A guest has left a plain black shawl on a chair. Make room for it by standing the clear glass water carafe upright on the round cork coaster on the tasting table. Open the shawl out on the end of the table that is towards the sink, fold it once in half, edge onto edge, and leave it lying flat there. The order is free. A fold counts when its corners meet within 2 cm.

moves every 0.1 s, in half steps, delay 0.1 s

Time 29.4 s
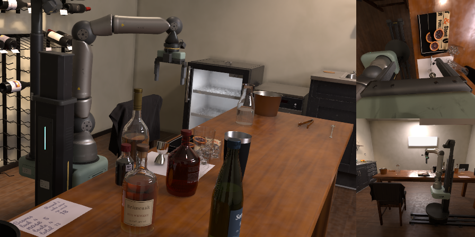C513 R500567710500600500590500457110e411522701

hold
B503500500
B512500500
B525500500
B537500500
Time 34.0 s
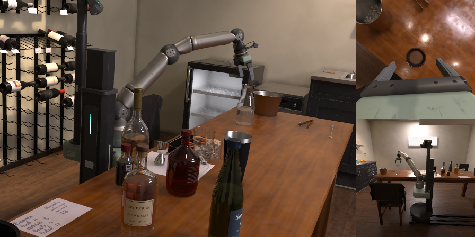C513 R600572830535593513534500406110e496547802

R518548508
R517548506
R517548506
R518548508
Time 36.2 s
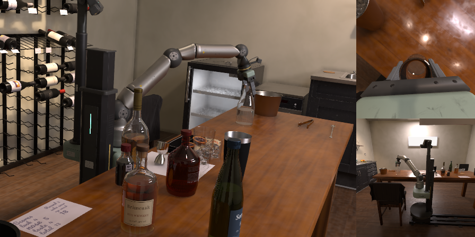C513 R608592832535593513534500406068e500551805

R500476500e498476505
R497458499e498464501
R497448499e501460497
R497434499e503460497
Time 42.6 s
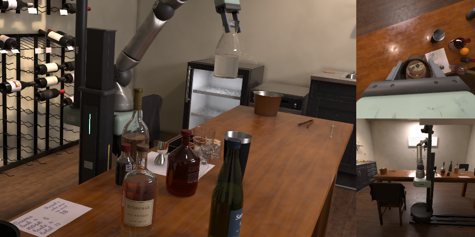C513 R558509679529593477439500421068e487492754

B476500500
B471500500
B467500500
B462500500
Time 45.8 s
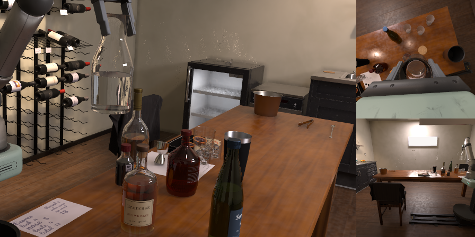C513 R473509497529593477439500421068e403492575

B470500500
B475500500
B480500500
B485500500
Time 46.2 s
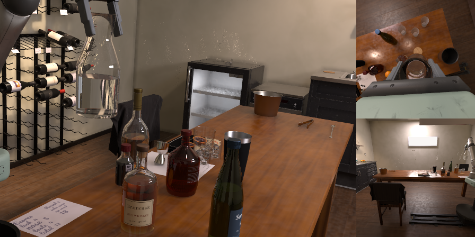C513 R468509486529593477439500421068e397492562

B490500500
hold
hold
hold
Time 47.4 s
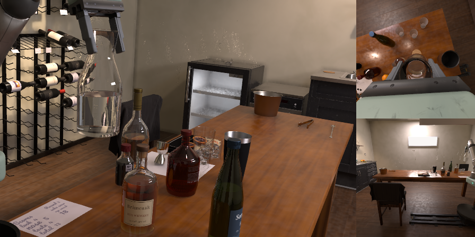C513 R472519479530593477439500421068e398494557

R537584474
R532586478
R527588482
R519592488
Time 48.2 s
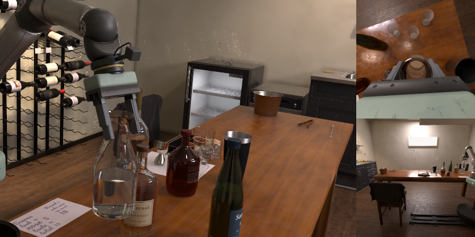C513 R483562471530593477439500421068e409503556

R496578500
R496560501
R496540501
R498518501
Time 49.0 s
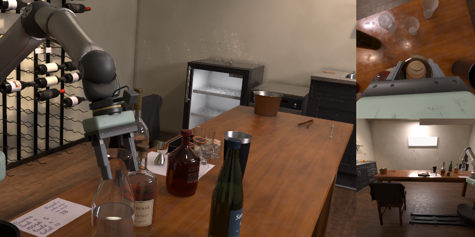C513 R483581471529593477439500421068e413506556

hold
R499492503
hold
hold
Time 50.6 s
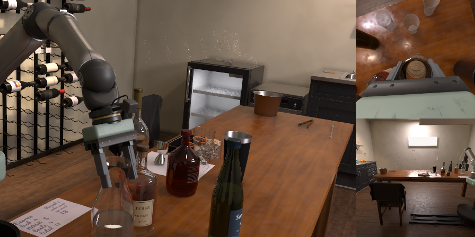C513 R483586471529593477439500421068e414507556

R498506501
R498504501
R498506501
R499506503
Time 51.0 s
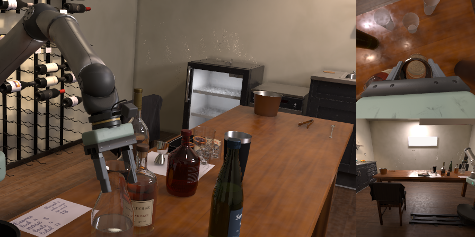C513 R483588471529593477439500421068e414508555

R498506501
R498506501
R498506501
R498494501
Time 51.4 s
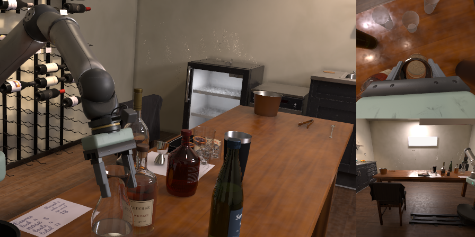C513 R482590471530593477439500421068e415508555

R499494503
hold
hold
hold
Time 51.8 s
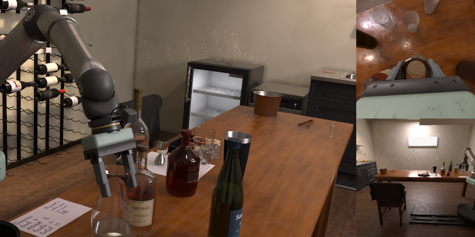C513 R482590471529593477439500421068e415508555

hold
R498494501500500500540
R500500500500498500540
R501500502500498500540
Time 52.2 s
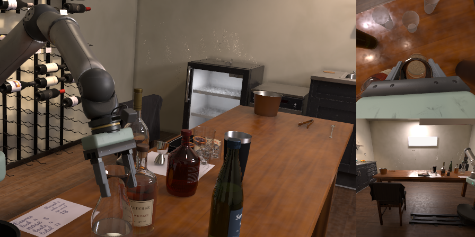C513 R482590471530593477439500421069e415508555

R501506502500500500510
hold
R494484502
R490460506
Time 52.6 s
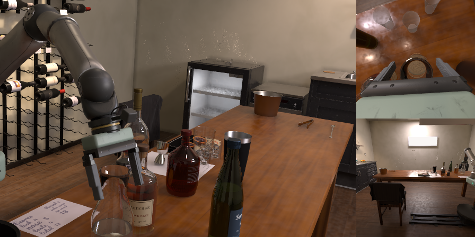C513 R482590472530593477439500421110e415508555

R486436512
R484422513
R483416511
R485414510
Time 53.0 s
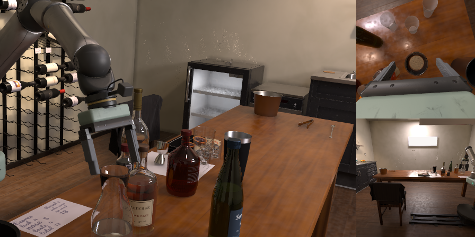C513 R479575474530592477439500421110e410502558

R487408505
R491398504
R497404520501498504500
R510420552505494507500
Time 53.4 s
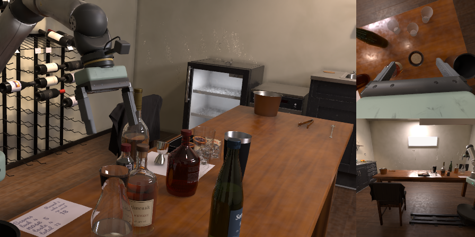C513 R477554476530593477439500421110e403497560

R521448580505492507500
R526478595506492509500
R528494607506490510500e503498544
R531498608506490510500
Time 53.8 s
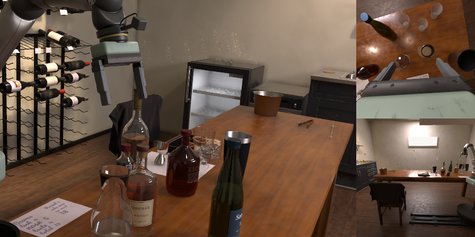C513 R482545494525595482444500417110e401495565

R529498609506490510500
R526498608506490510500
R523498609506490510500
R517498612506488510500
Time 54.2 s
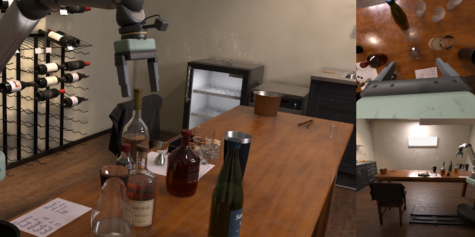C513 R488544518519597488451499413110e402495574

R511498612506488509500
R505498613506490509500
R499500610506492509500
R495502610
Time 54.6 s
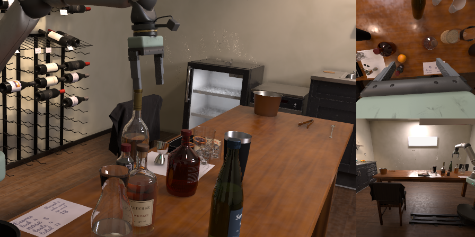C513 R490544543513599494458500409110e400494582

R488502608501496504500
R481502609501496504500
R476504607501496504500
R471502609503496503500e460488535
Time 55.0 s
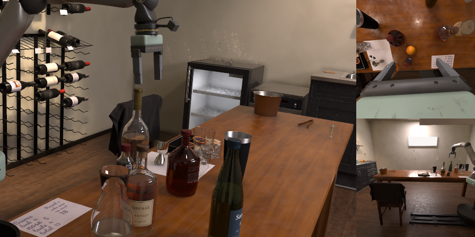C513 R488544564511599495460500408110e394492590

R467502606501496504500
R467504604501496504500
R467504604501496504500
R467504606501496504500
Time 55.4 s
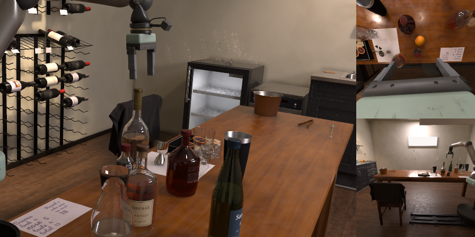C513 R480545591509600497464500407110e386489597

R467504606501496504500
R465504605501496504500
R475502577
R490502534
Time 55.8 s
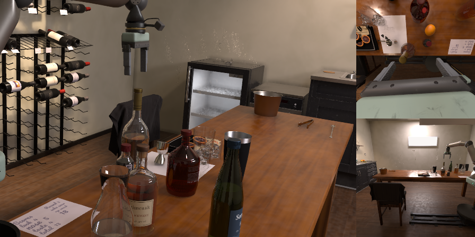C513 R473546614506600497466500406110e380488602

hold
hold
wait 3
R501500497
hold
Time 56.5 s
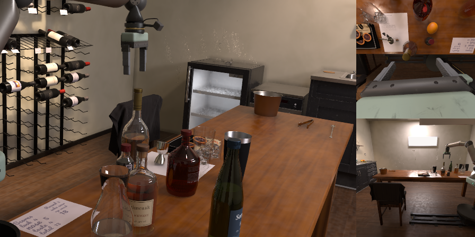C513 R473546616506600498466500406110e380488603

hold
R499500507
R486502545500498500500
R472504587501496502500
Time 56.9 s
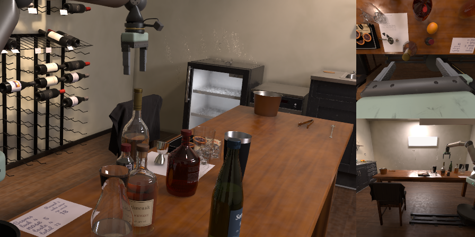C513 R473546615506600498466500406110e380488603

R465504607501496504500
R465504605501496504500
R461506602501496504500
R457508602501496504500
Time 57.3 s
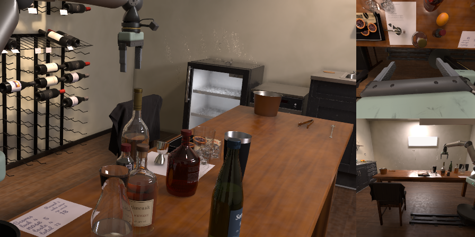C513 R466547637504600498469500405110e378490609

R452510599501496504500
R444514596501496504500
R438516592501496502500
R433518585503494501500
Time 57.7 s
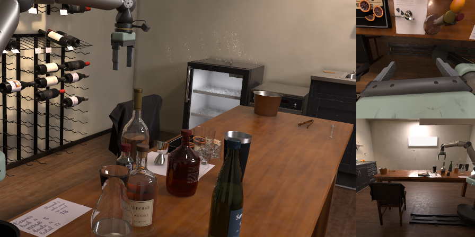C513 R456549659501600499472500404110e375492616

R428520579
R424522574500498500500e461502522
R417526568499496498500
R413528561499496496500
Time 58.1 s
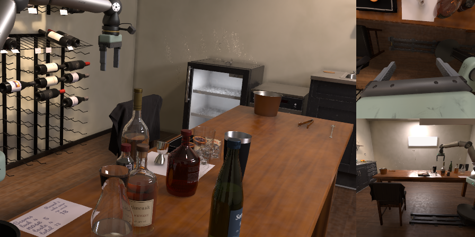C513 R440553677501600500475500403110e368493621

R411528553500498496500
R407532548500498496500
R404532541500498496500
R404532535499498496500
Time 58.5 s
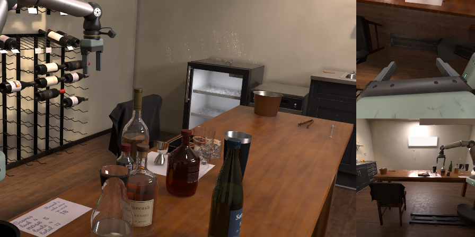C513 R420560690504600499477500403110e358492623

R402534529499498496500
R401536527499498496500
R399534528
R399534528501498497500
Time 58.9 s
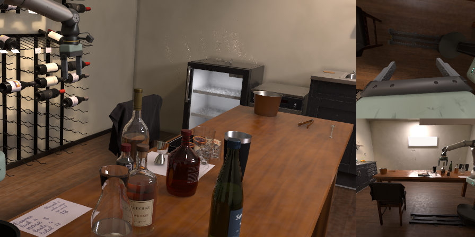C513 R399568697508600498478500402110e349490622

R400536525500498496500
R401534527499498496500
R402536529499498496500e455514516
R401536527499498496500e452516515
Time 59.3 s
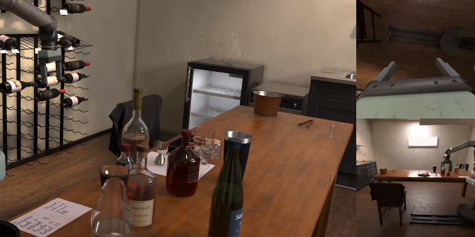C513 R377576703510599498479500402110e340491623

R400536525499498496500e455518516
R401536527500498496500e456522518
R399534528501498497500e454524519
R401534527499496498500
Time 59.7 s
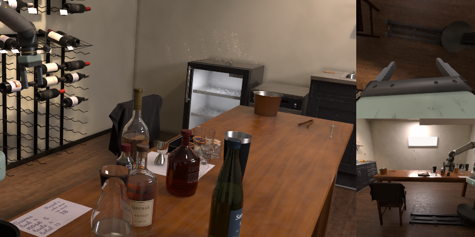C513 R355584709514599498481500402110e330496627

R407534525499498496500
R415532524499498496500
R432524519
R451518513
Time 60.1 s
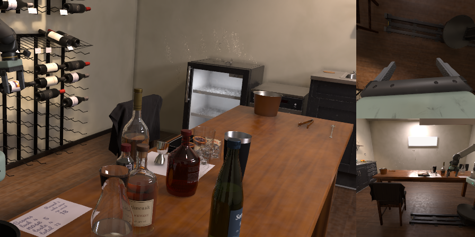C513 R334591715517599497483500402110e320502632

R474508506502500499500
R492502501
hold
hold
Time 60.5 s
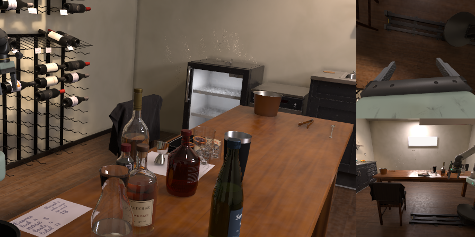C513 R327593717517598497483500402110e317505633

hold
B503500500
B508500500
R501502502 B513500500
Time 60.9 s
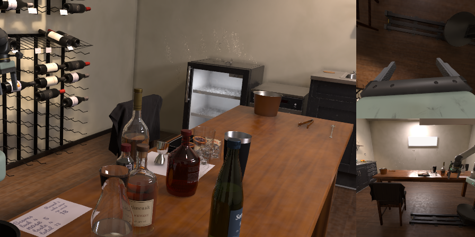C513 R327593718517598498483501401110e317505634

B519500500
B524500499
B529500499
B534500500
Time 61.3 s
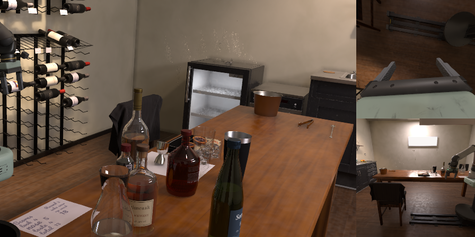C513 R331593725517598498483501402110e321505641

B539500500
B543500499
B547500499
B552500499
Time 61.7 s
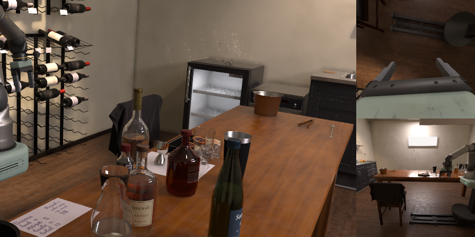C513 R338593740517598498482501402110e328505656

B556500499
B559501499
B561501500
B564500500
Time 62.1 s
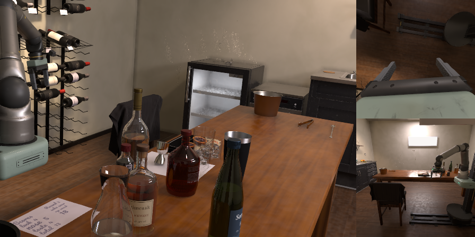C513 R350593765517598497482501402110e338505678

B567500499
B569501499
B571501499
B572500499
